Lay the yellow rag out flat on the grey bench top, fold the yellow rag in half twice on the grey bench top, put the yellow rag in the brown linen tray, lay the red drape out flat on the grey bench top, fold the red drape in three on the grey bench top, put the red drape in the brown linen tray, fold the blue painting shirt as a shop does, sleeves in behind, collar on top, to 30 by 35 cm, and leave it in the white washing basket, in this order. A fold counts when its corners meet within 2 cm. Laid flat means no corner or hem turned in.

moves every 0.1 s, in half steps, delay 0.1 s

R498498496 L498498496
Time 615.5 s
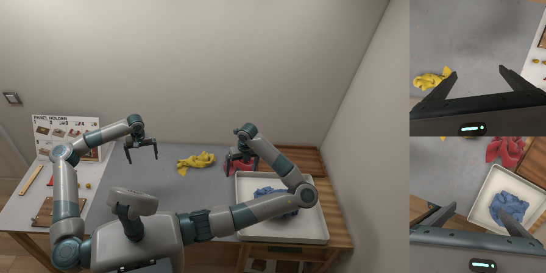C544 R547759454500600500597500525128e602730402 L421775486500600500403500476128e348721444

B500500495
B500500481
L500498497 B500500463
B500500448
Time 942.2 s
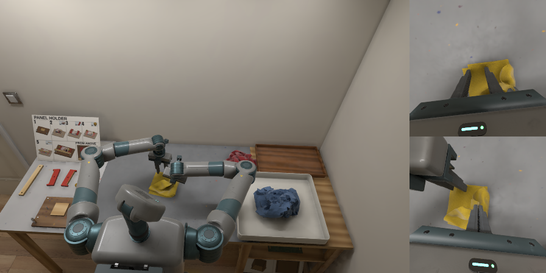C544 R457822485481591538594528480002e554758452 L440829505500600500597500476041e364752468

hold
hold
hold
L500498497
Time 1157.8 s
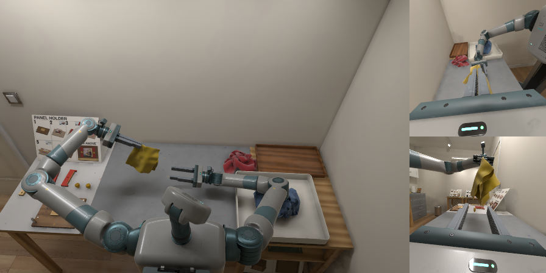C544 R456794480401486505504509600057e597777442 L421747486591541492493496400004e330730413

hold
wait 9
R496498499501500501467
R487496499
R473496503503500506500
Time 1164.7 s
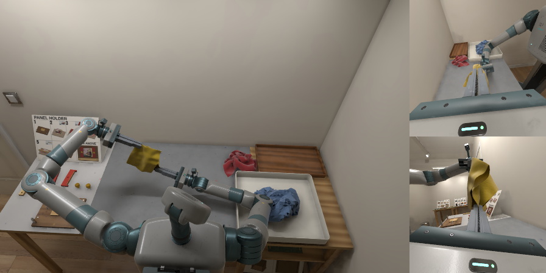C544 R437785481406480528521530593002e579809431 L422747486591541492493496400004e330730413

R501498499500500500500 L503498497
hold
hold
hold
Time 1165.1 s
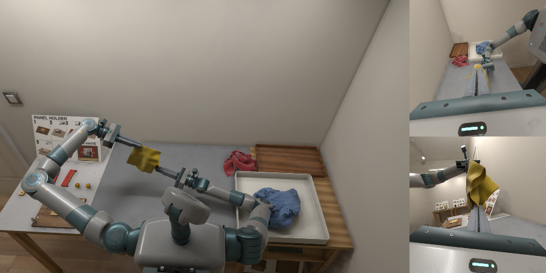C544 R437785481406480528521531593002e579809431 L422747486591541492493496400004e330730413

hold
hold
hold
hold
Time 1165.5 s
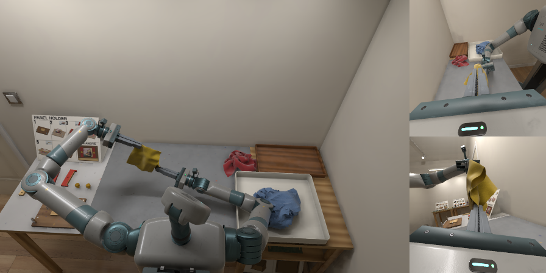C544 R437785481406480528521531593002e579809431 L422747486591541492493496400004e330730413

hold
hold
hold
hold
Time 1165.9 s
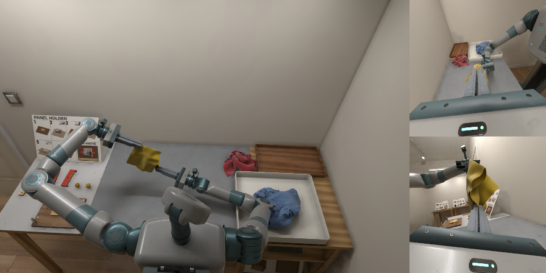C544 R437785481406480528521530593002e579809431 L422747486591541492493496400004e330730413

hold
hold
hold
hold
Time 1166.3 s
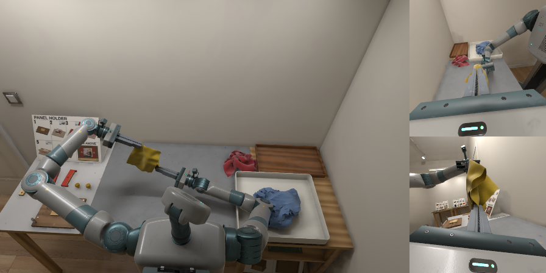C544 R437785481406480528521530593002e579809431 L422747486591541492493496400004e330730413

hold
hold
hold
hold
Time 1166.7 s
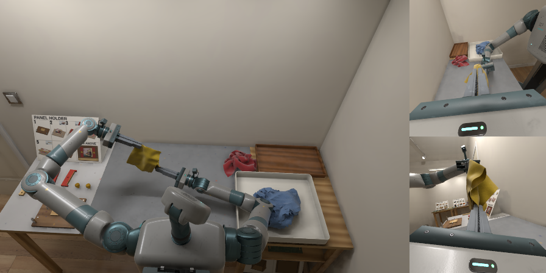C544 R437785481406480528521530593002e579809431 L422747486591541492493496400004e330730413

hold
hold
R503498497
hold
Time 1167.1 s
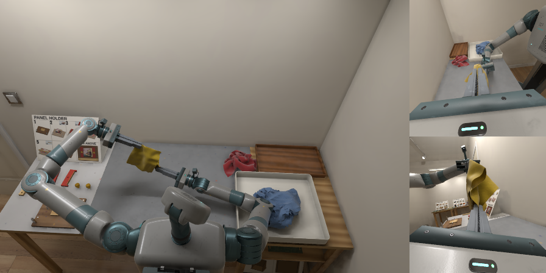C544 R437785481406480528521530593002e579809431 L422747486591541492493496400004e330730413

hold
hold
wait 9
R501492499 L501492499
R501480499e497480503 L501480499e503484506
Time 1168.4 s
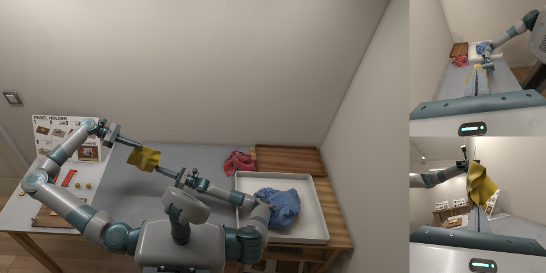C544 R437785481406480528521530593002e579809431 L422747486591541492493496400004e330730413

R501464499e499464501 L503464497e503466506
R503446497e500448503 L503448497e502450504
R503434497e499442504 L503434497e503442506
R503434497e499442504 L503434497e503444506
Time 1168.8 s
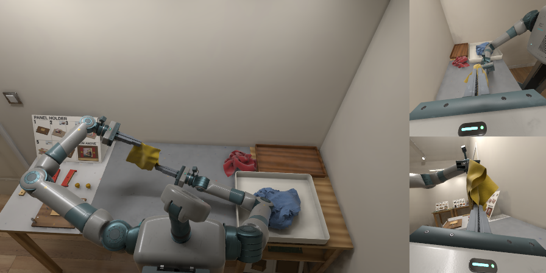C544 R437781481406480528521530593002e579805431 L422742486591541492493496400004e330726413

R501438499e499442504 L503438497e503446506
R501444499e497444503 L503444497e503446506
R501442499e497444503 L503442497e503446506
R503444497e499444501 L503442497e503446506
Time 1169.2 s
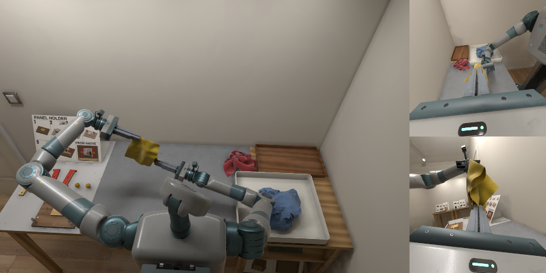C544 R437770481406480528521531593002e579794432 L422731486591541492493496400004e330714413

R503444497e499442501 L503442497e503446506
R503442497e499440501 L503442497e502444504
R503444497e500440503 L503444497e502444504
R503450497e500442503 L503450497e502446504
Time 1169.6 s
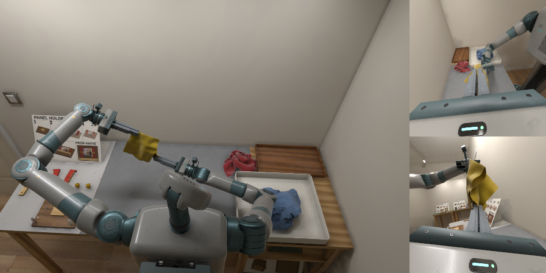C544 R437762481406480528521530593002e579787431 L422723486591541492493496400004e330708413

R503464497e499454501 L503464497e502458504
hold
hold
hold
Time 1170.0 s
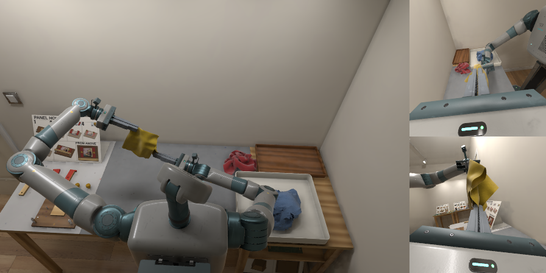C544 R438755481406480528521530593002e580779431 L422717486591541492493496400004e330700413

hold
hold
L501496496
hold
hold
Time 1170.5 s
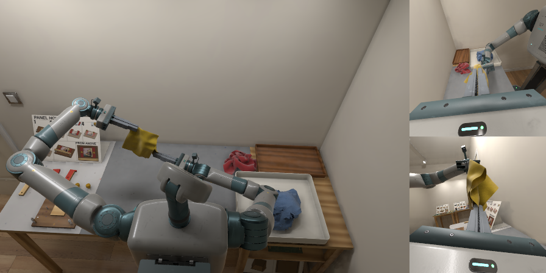C544 R438755481406480528521530593002e580779431 L422717486591541492493496400004e330700413

hold
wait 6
R504496496496502499500 L504498498
R508496494488502495500 L506500497
R515492492478504491500e500522479 L508502497
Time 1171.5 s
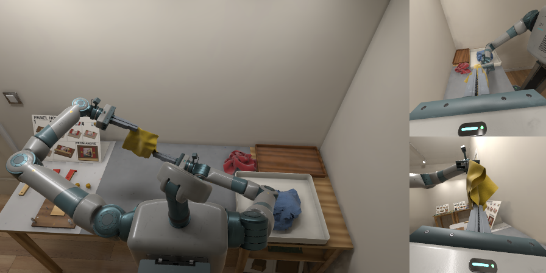C544 R438755481406481528521532592002e580780430 L422717486591541492493496400004e330700413

R524488492470506489500 L510504495
R528484487467506486500 L511508494
R529480486465508485500 L512508492
R531478487465508485500 L514510494
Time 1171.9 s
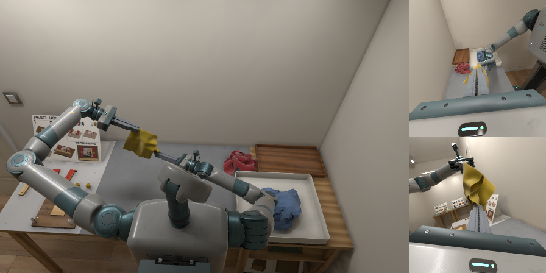C544 R441754480406492533526544586002e579784427 L423718486591541492493496400004e330700413

R532478489465510482500 L515512495
R536476490466510480500 L517514494
R538474491465510479500 L518514492501500499500
R539472490465508479500 L518514492
